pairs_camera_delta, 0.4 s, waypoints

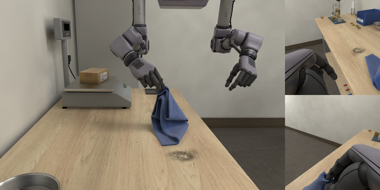R 65 -29 866, 53 78 34, 37 15 -92, 1, tips 16 39 124, 21 56 126, 5 53 124, -12 43 56, -28 40 51. L 355 -35 912, -51 82 26, -4 -33 94, 24, tips 15 -19 124, 23 -74 126, 5 -43 75, -11 -40 66, -27 -38 60. Base. Camera 367, 2 -96 -27

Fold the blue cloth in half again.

R: position x=+16 y=+16 z=+27 rotation rx=+0.4 ry=-1.9 rz=-2.3 grip=-1 thumb thumb_x=+0 thumb_y=+10 thumb_z=-4 index index_x=-1 index_y=-7 index_z=-3 middle middle_x=+0 middle_y=-3 middle_z=-2 ring ring_x=+0 ring_y=+0 ring_z=+0 little little_x=+0 little_y=+0 little_z=+0 | L: grip=-1 thumb thumb_x=+0 thumb_y=+0 thumb_z=+0 index index_x=+0 index_y=+0 index_z=+0 middle middle_x=+0 middle_y=+0 middle_z=+0 ring ring_x=+0 ring_y=+0 ring_z=+0 little little_x=+0 little_y=+0 little_z=+0 | base forward=+0 left=+0 turn_left=+0.0
